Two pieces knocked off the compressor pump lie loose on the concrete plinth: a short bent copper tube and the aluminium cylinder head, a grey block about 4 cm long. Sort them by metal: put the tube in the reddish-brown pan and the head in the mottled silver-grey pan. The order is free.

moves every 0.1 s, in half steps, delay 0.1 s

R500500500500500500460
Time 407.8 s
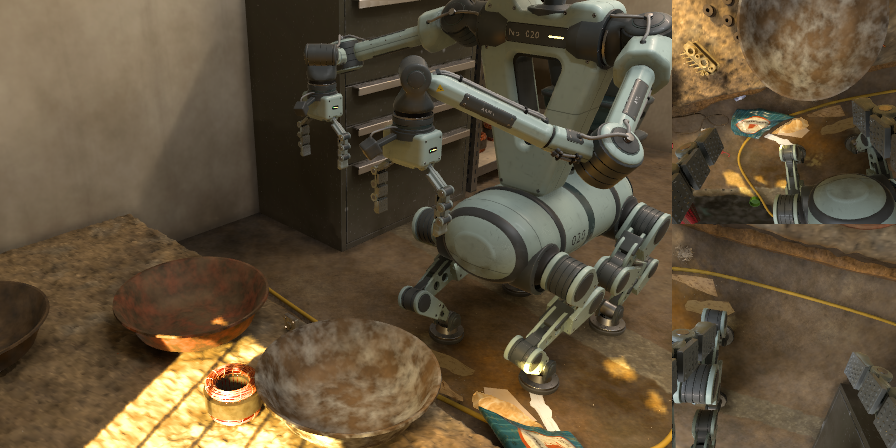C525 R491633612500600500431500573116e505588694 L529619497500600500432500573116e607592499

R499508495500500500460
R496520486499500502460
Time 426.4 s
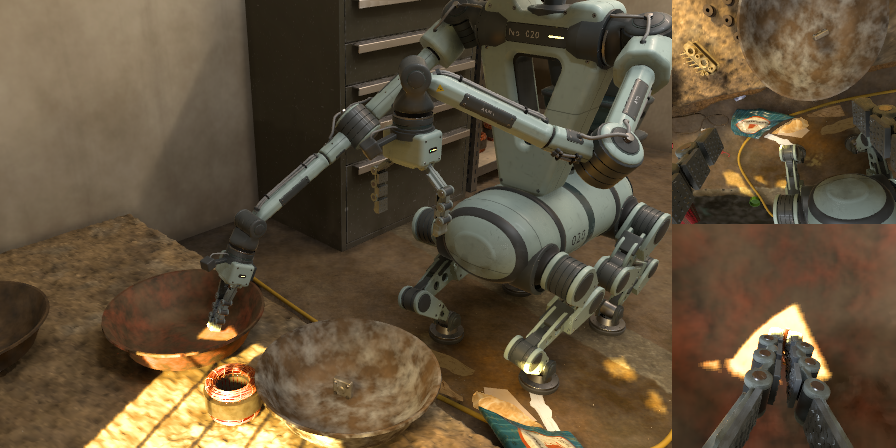C525 R428712566464591478448500585006e511615622 L529619497500600500432500573116e607592499

hold
hold
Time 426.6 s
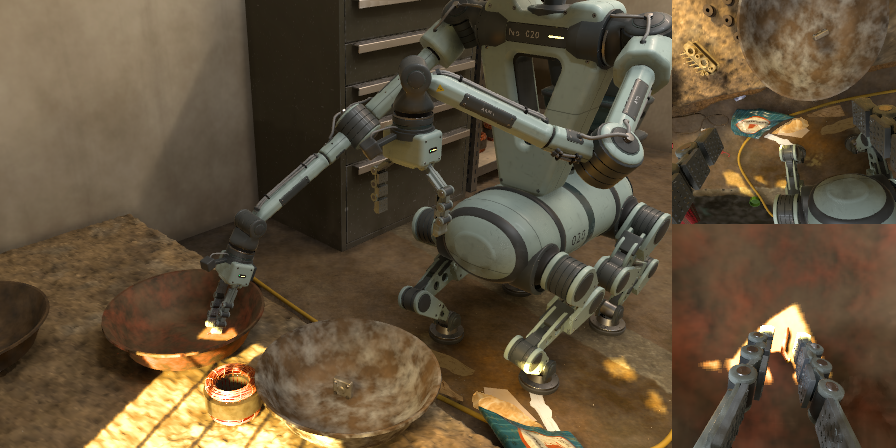C525 R428712566464591478448500585028e511615622 L529619497500600500432500573116e607592499

hold
hold
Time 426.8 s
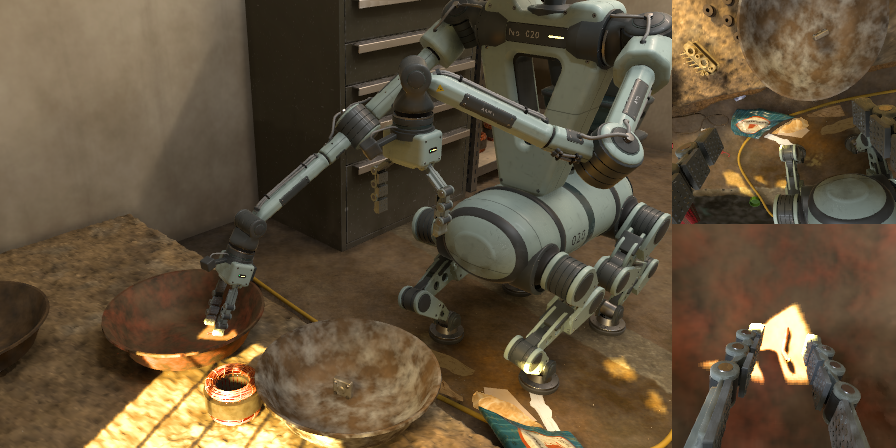C525 R428712566464591478448500585040e511615622 L529619497500600500432500573116e607592499

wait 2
R502486501
R502468504
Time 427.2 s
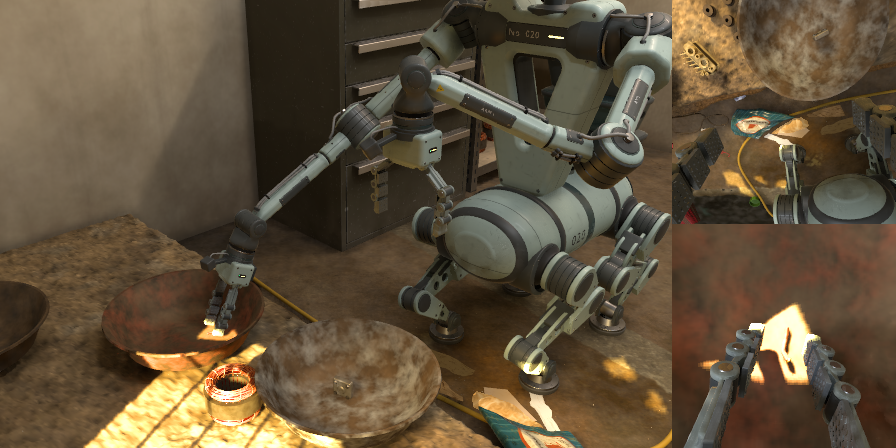C525 R428712566464591478448500585040e511615622 L529619497500600500432500573116e607592499

R506454506501500498500
R509442505502498497540e482498563
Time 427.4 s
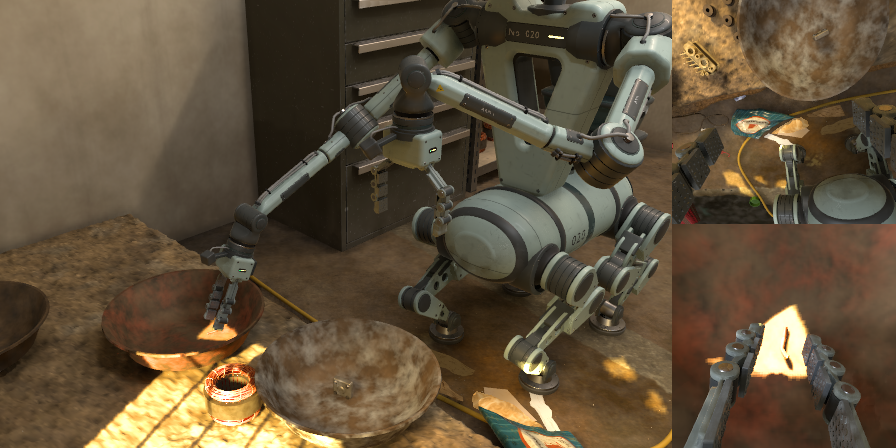C525 R429707566464591479448500585040e511617628 L529619497500600500432500573116e607592499

R512432511503496495540e479492564
R515428518502496492540e484488560
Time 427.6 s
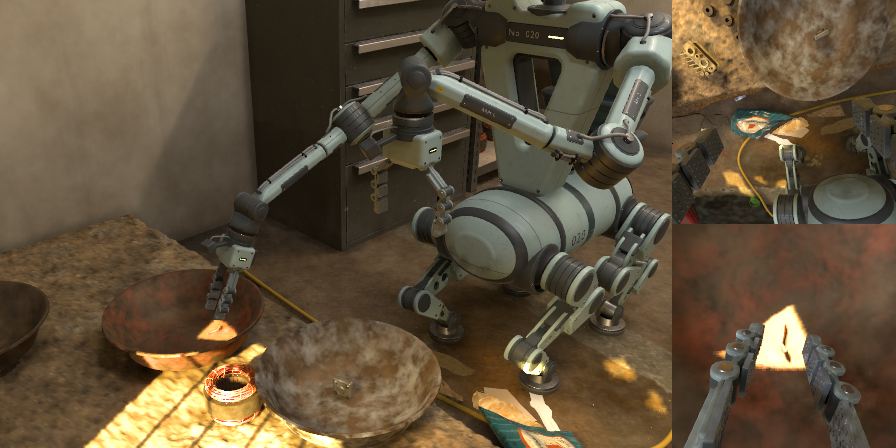C525 R430700567465591479447499585040e509617636 L529619497500600500432500573116e607592499

R516426521502496492540e484484553
R516428525505496491540
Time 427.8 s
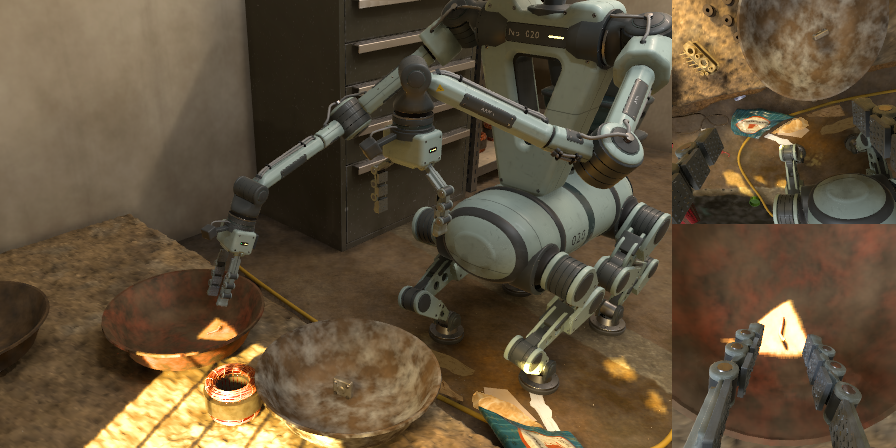C525 R432692569467592479446500584044e507616643 L529619497500600500432500573116e607591499

R518428529507496488540
R519428532508494486540
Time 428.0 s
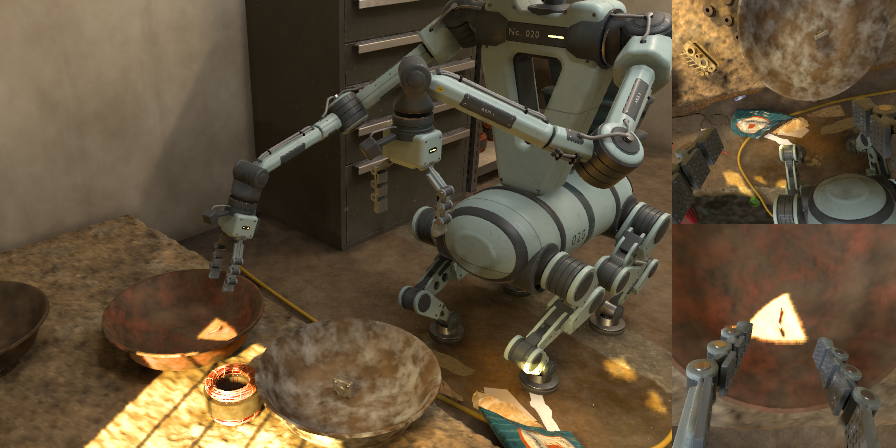C525 R434684572471594481445500583069e505614648 L529619497500600500432500573116e607591499

R521430535511492485540
R522434538512492484500
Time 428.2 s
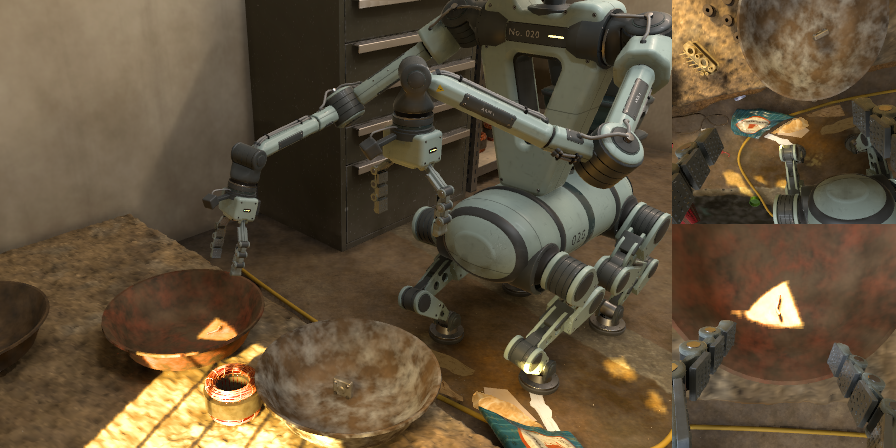C525 R436676576476596483443500582096e503611653 L529619497500600500432500573116e607591499

R521442535511494485500
R518454529510494487500
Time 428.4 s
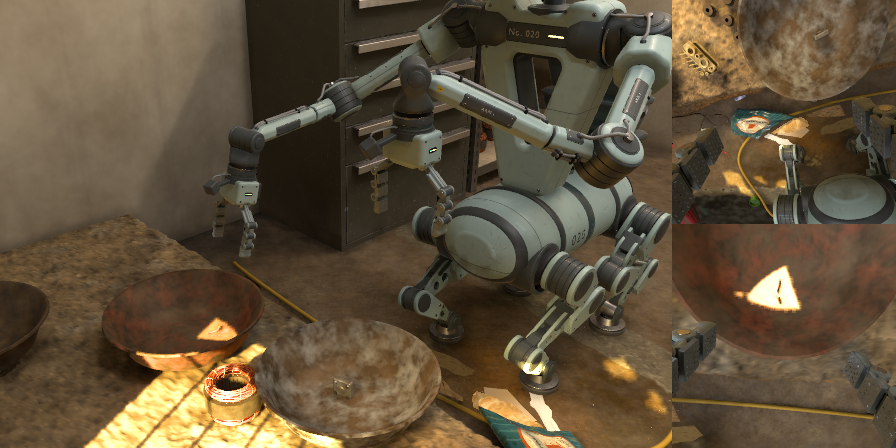C525 R439669580481597487441500580116e502609656 L529619497500600500432500573116e607591499

R513468521507496488500
R509478517505498491500
